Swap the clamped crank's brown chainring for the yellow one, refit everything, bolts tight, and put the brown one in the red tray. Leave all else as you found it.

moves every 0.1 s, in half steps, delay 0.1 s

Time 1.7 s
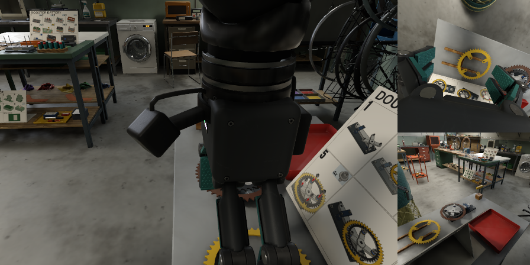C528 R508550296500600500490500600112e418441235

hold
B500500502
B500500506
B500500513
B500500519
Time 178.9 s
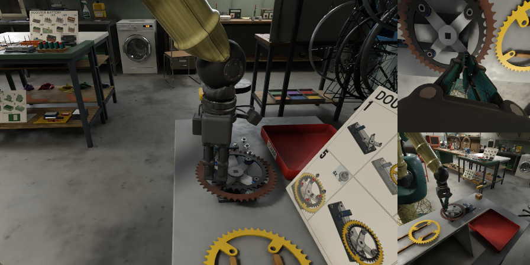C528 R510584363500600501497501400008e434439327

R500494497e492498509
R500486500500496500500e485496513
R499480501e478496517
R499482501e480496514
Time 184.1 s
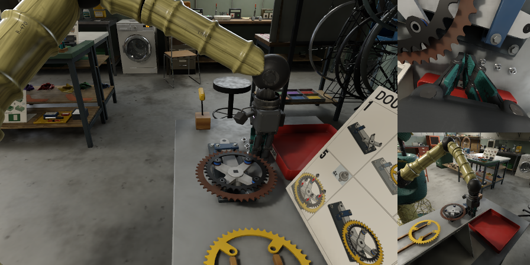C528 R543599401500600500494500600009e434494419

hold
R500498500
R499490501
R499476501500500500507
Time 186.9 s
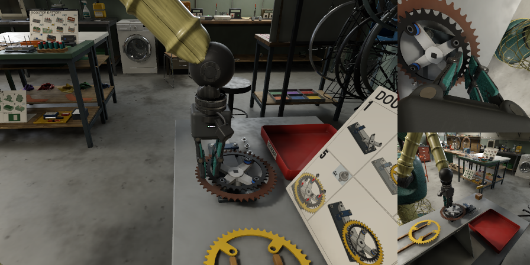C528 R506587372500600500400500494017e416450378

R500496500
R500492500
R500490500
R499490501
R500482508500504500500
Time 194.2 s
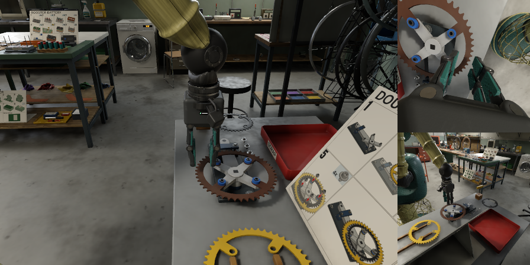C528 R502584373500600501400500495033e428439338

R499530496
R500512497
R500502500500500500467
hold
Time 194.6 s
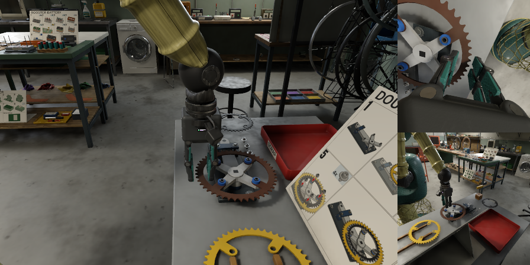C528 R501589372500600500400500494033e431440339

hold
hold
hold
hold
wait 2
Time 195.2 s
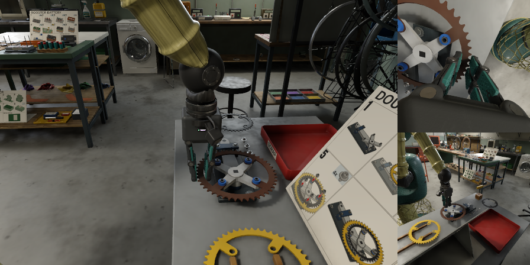C528 R501589372500600500400500495019e431440339

hold
R500500503
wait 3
R500494500
R500490500
R500486500
R499486501e486496500
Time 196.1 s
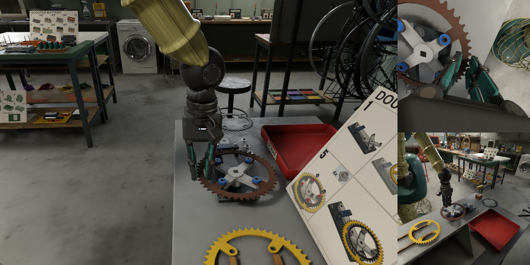C528 R501588372499600500400499495019e430440338

R499486501e486496500
R500486503e489496497
R503480506e487496496
R509476511
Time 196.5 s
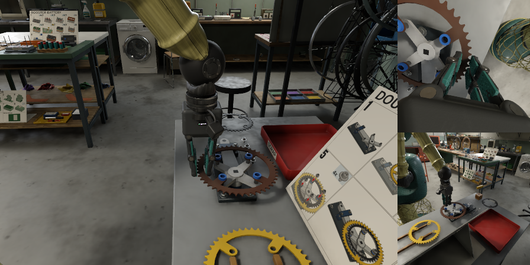C528 R502585372500600500400500494019e427439338

R524482529
R543492551
R560500570
R569502581
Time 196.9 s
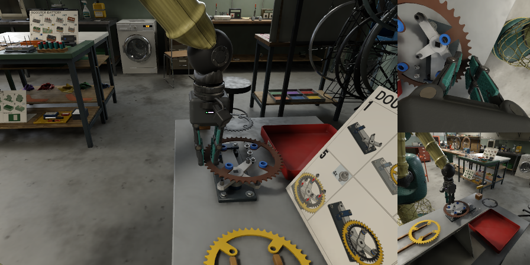C528 R509582380499600499400499494019e433442344

R574500584e551532559
R578498580e553536558
R587500571e558540546
R595500560e564542538
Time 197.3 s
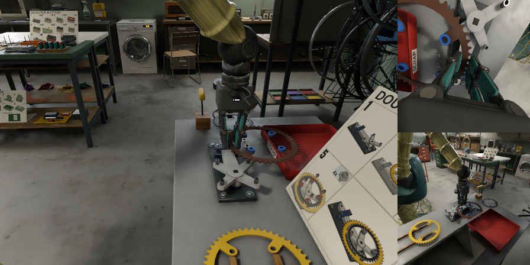C528 R525582398499600499400499494019e445450356

R602498547e568544531
R606498537e571548525
R609498532e571552522
R608502530e569556521
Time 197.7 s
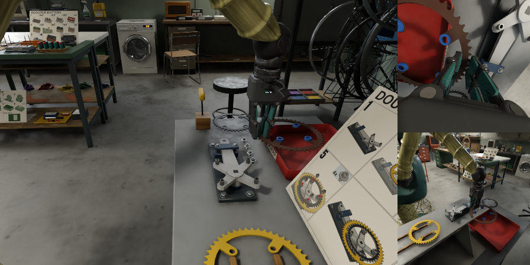C528 R545582407499600499400499494019e457458361

R589516523e562554519
R564532515e550546518
R533536507
R510532501
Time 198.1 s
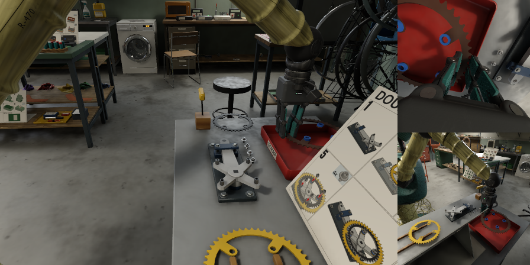C528 R566587413499600499400499494019e472471367

R499518499
hold
hold
hold
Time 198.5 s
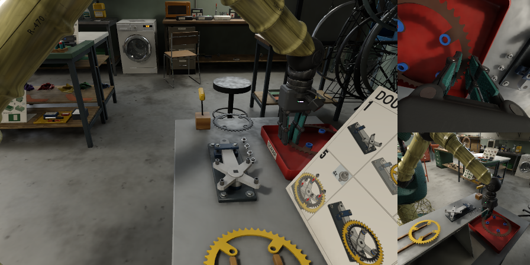C528 R566590413500600500400500494019e473472367

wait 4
R496516496
R494532492
R496542493
R499538499
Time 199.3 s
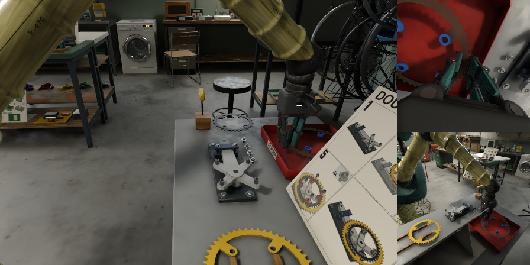C528 R565595412500600500400500494019e475473367

R499524499
hold
hold
hold
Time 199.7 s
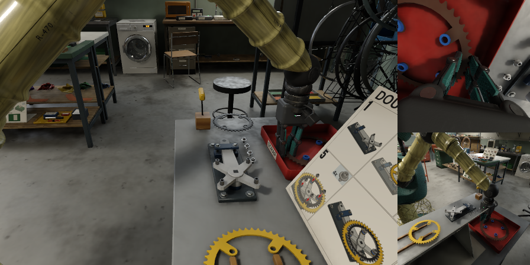C528 R565600412500600500400500494019e476475368

R499498501
hold
R499500501
R499502501
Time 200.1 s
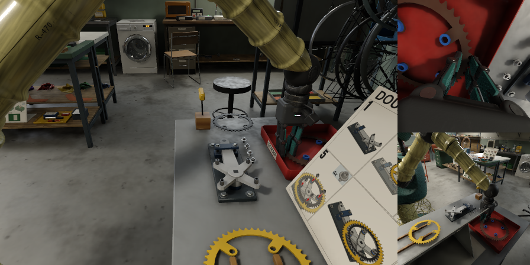C528 R565600412500600500400500494019e476475368

R500506500
R500506500
R499506499
R499498499
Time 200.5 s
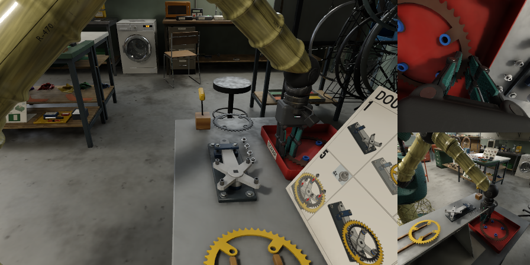C528 R565601412500600500400500494019e476475368

hold
hold
R499498501
hold
hold
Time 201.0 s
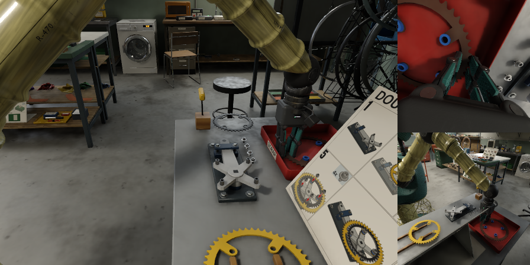C528 R565601412500600500400500494019e476475368

R499498499501500499514
R499496499500500500500
R499486499
R499474501500500500503
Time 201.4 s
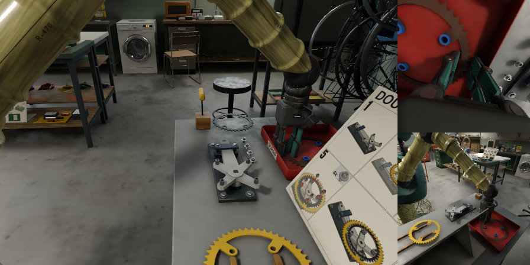C528 R565600411500600500400500494034e476475367

R499452501
R496430496
R483420478
R467422454
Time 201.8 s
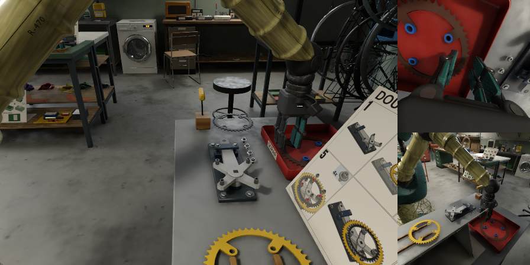C528 R565591411500600500400500494037e473471365

R448450424e447438448
R435482403
R431500396
R433502395
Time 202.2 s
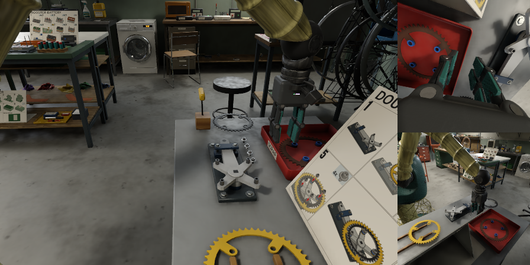C528 R553580393500600501400500494037e460455349

R431500393
R430498395e449460441
R430498395
R430500395e444466445
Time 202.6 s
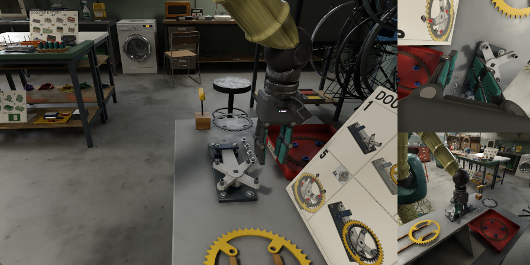C528 R540580373500600501400500494037e452448338

R430500395e433470482
R430500397e425474525
R430498400e425480547
R431498396e433488557
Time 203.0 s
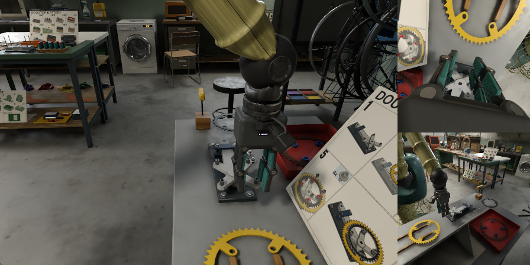C528 R523580347500600501400500494037e434440335

R433500392493498501500e440498575
R435508397489498500500e456510597
R448534421484500499500e491522595
R466562444482500499500e529526570
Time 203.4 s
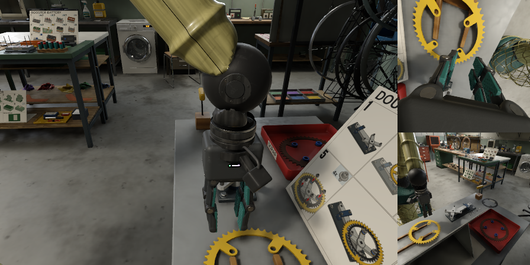C528 R510581327500600498400500493037e425440346

R484566468484500502500
R496552487490500502500
R499526499494500500500
hold
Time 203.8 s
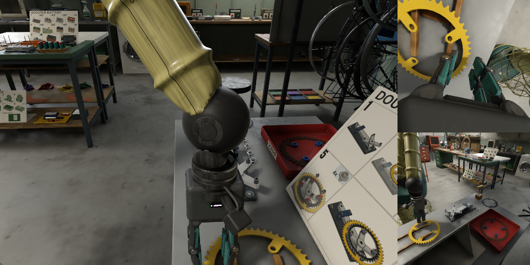C528 R505594319500599488400499494037e433445356

hold
R500500500
hold
hold
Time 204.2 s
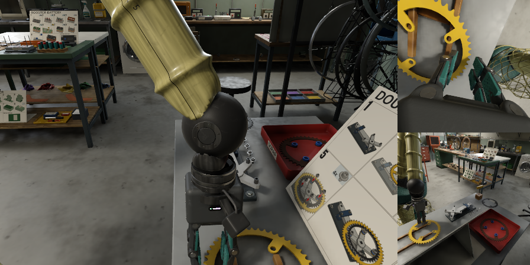C528 R505594319500599487400500494037e433445356

hold
R501500501
hold
hold
hold
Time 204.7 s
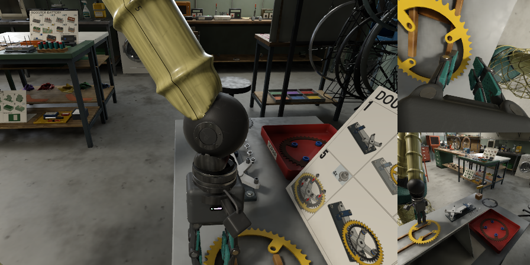C528 R506595319500599487400500494037e434445357

R497510497500500500496
R499522496501500499500
R499528496
R499524496
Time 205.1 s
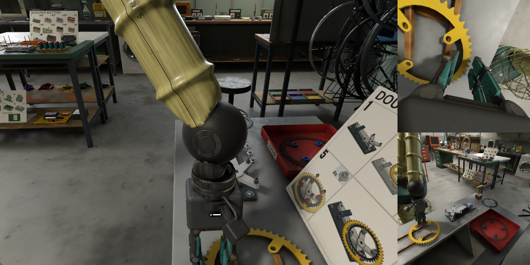C528 R505599319501599488400500494033e437446354

R497512497
R497502500
hold
R499500501500500500467
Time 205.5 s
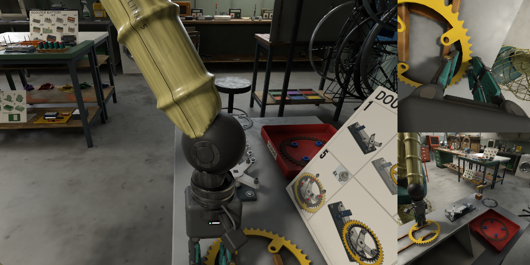C528 R505600318501599488400500494033e439446354

hold
hold
hold
hold
hold
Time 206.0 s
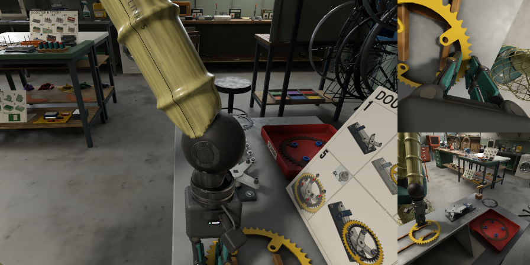C528 R505600318501599488400500494019e439446354

R500486500
R500474500503500500500
R499460499508500500500e469480469
R499450501514500500500e460476458
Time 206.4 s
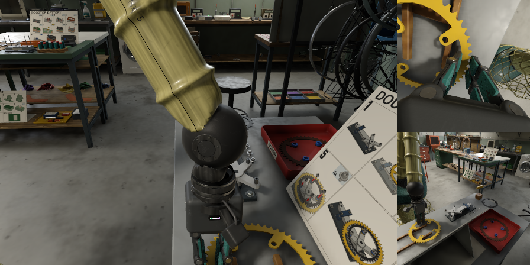C528 R505595318501600491400500494019e435444351

R497436520516500501500e446484500
R498430542513500501500e437498556
R495452576e443510575
R491484600e455516571
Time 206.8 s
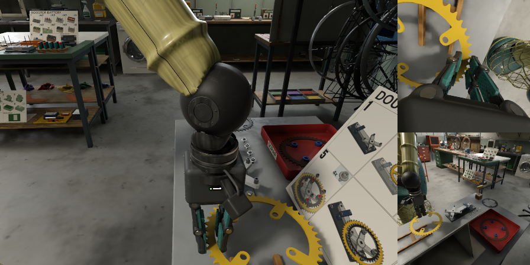C528 R504583328500600499400500494019e422443358

R491500606e461516563
R492500608e464516557
R491498609e462518553
R491500609
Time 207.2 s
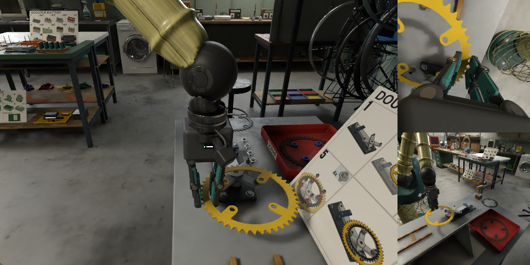C528 R503582351500600499400500494019e413447373

R492502605e472512531
R495502593e479510524
R496512564e495510520
R496522535e507508513
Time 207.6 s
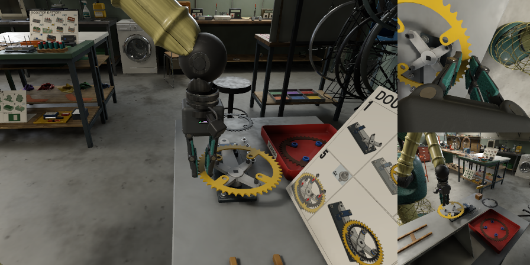C528 R502584370500600499400500493019e409450380

R499516513e509502503
Re504500499
hold
R499500501
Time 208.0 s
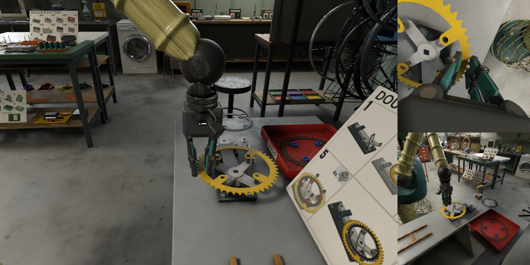C528 R501586372500600500400500494019e410451381

hold
hold
R499500499501502499500
R499502501501504499500
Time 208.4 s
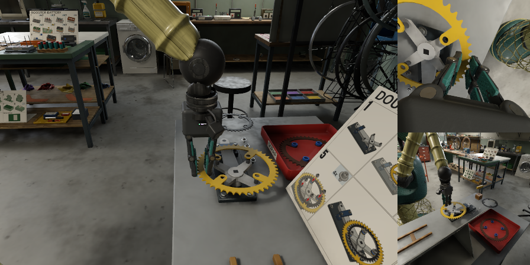C528 R501586372500600500400500494019e410451381

R499506501
R499506501
R499506499
R499506499
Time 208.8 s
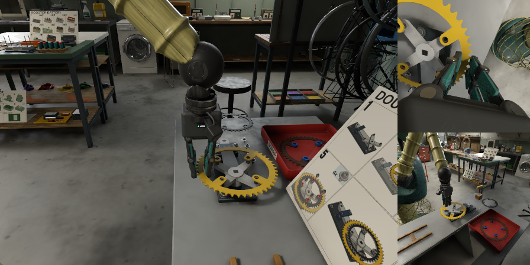C528 R501587372500600500400500495019e411451381

R500508500
R500506500
R500506500
R500506500
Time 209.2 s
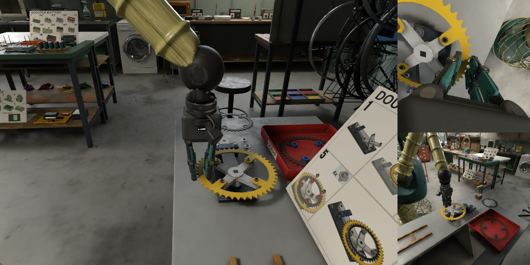C528 R501589372500600500400500495019e412451381

R499506501
R499506501
R500498500
hold
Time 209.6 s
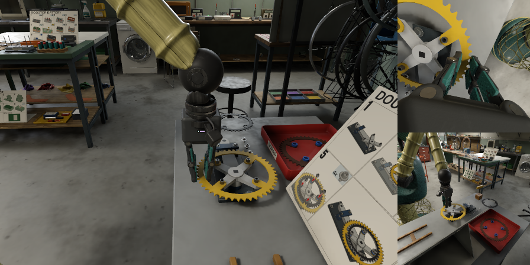C528 R501590372501600500400501495019e412451381

hold
R497500500
hold
hold
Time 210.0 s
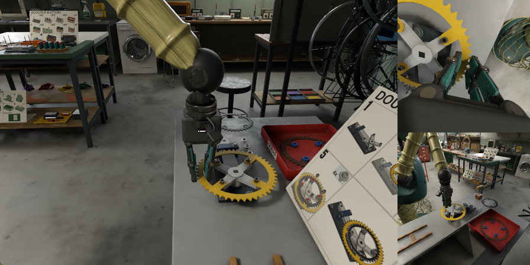C528 R501590372500600500400500495019e413451381

R500498500500500500515
R500500500500500500514
hold
hold
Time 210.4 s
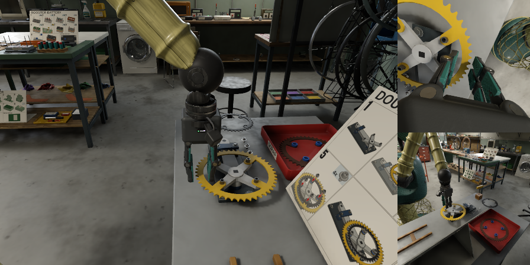C528 R501590372500600500400500495033e413451381

hold
R500488500
R500474500500500500497
R513464507500506500500
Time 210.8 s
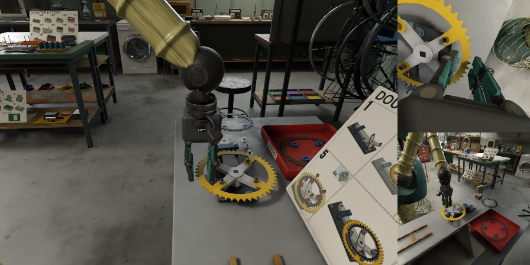C528 R501587372500600500400500495030e411450380

R533462518500512500500
R565474533500522500500e524526538
R598490549500532500500e556546557
R616500558500538500500e575556560
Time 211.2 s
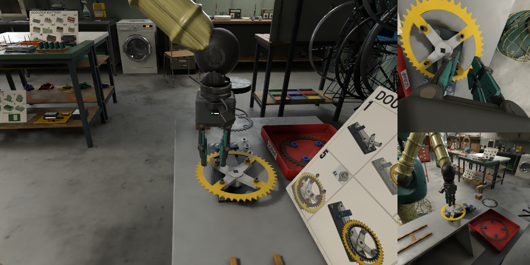C528 R515581379500600500401500512030e416456387

R621502560500538500500e581560554
R621500557500538500500e582562547
R621500554501540499500e585566542
R623502548501540499500e588566533
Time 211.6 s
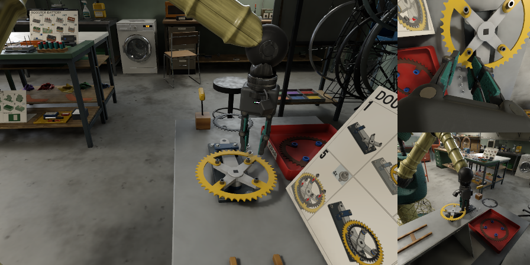C528 R538581390499600499407499536030e430466396

R628502538500540497500e594568522
R630502533500540497500e598570512
R632500529501540499500e600574503
R632500526503540497500e603576495
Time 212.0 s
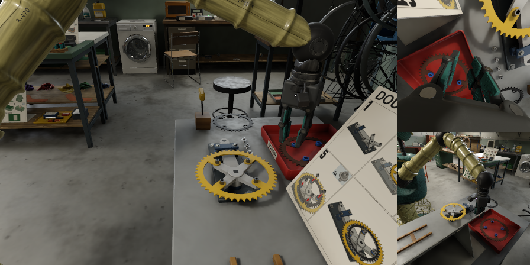C528 R570581399499600499424500565030e456486402

R632502523503538497500e606580484
R613524519501534499500
R585560513501526499500
R551574508501516496500
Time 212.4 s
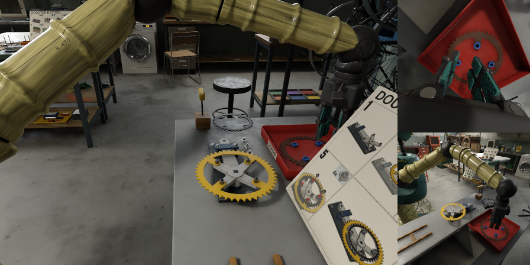C528 R594587403498600499443500582030e477504398

R520564503
R501538501e506520508
hold
R499502501
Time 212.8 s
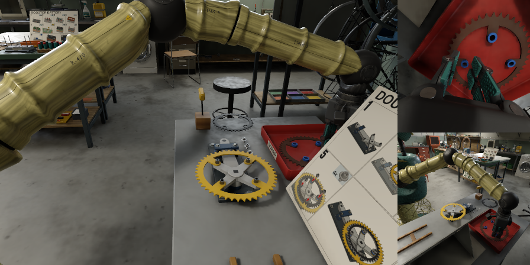C528 R596597404500600500445500584030e480509399

hold
R499500499500500500503
R499506501
R500516506500500500496
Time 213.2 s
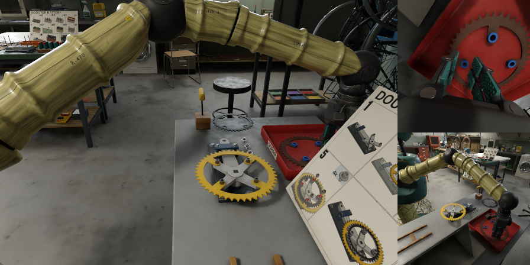C528 R597597404500600500445500584033e480509399

R501518507
hold
R499498501500500500485
hold
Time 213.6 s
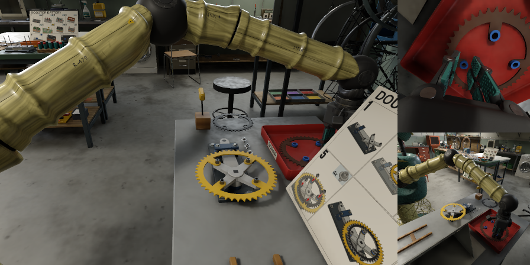C528 R597600405500600500445500584025e481511399

hold
R497498500500500500497
hold
hold
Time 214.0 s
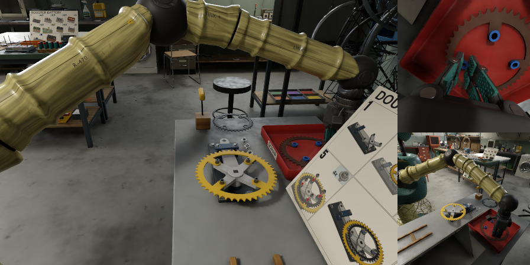C528 R596600405500600500445500584013e480511400

R500498500500500500496
R500498500500500500509
R500492500500500500490
R500470500
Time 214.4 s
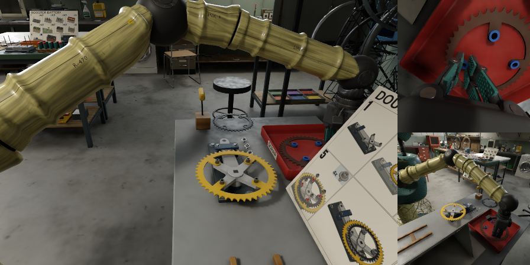C528 R597600405500600500445500584013e481511399

R494442500501500499509
R477416495500500500490e470454499
R453410488500500500494e451440508
R416442480500500500494e422430519
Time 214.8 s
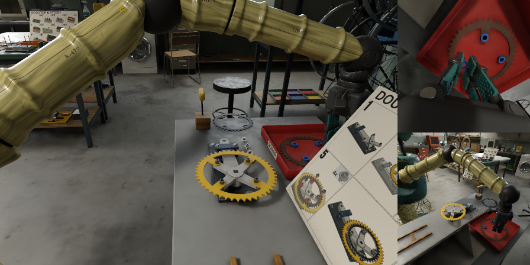C528 R592584404500600500445500584012e474501399

R385478468e401430529
R374496463499500501515e396436529
R375498459e401440521
R382500443497500503489e410446509
